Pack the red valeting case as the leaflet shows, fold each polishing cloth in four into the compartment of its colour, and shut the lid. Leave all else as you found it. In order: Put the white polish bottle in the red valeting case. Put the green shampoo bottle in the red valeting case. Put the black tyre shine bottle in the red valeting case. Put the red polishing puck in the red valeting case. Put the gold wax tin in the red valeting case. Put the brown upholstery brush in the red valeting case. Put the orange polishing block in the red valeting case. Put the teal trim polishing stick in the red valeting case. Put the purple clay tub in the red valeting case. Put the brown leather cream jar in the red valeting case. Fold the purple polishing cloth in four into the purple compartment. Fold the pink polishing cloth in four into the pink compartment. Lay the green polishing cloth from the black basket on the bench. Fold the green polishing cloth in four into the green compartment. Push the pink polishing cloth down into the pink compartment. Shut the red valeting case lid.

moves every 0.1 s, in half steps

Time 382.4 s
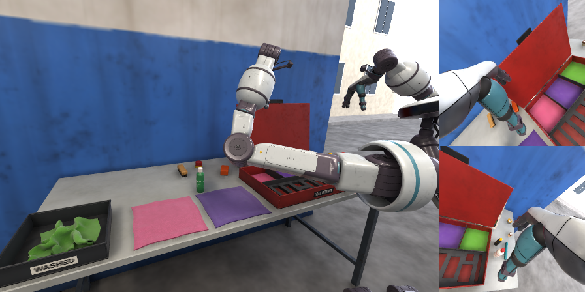C516 R685521539500600500494500600119t521487652i530630654m506630655e787522518 L556521522500600500507500400119t521514652i530370654m506370654e521559443

hold
L489500498e496498486
L475502495e494492466
L455506490499502497500e488496452
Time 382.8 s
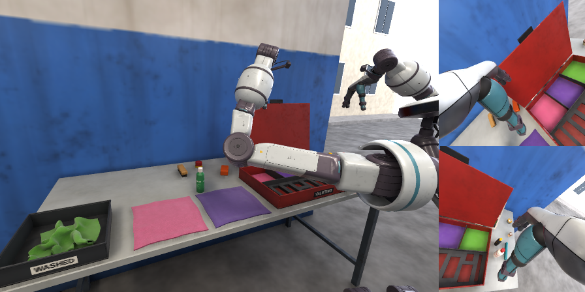C516 R685521539500600500494500600119t521487652i530630654m506630655e787522518 L553521522500600500506500400119t521514652i530370654m506370654e520558440

L436510486500502496500
L421514489
L411518495502502497500
L406520499500504496500
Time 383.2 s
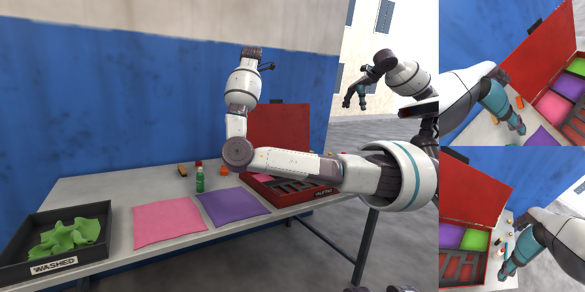C516 R685521539500600500494500600119t521487652i530630654m506630655e787522518 L536524520503600500504500400119t521514652i530370654m506370654e518560430

L405522501500504496500
L408526507500502496500
L411528518502502497500
L421534533500504496500
